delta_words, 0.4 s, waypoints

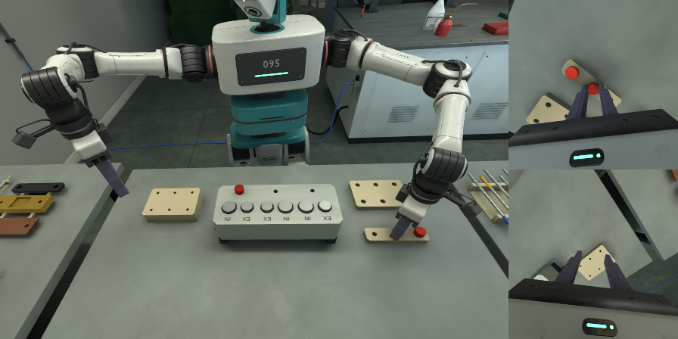R -376 437 407, 0 100 0, -64 0 77, 55. L 362 630 357, 0 100 0, -70 0 -72, 25. Base. Camera 664, -5 71 71, 100 7 0

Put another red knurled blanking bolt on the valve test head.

L left 14 up 35 away 4 ccw 4 close 25
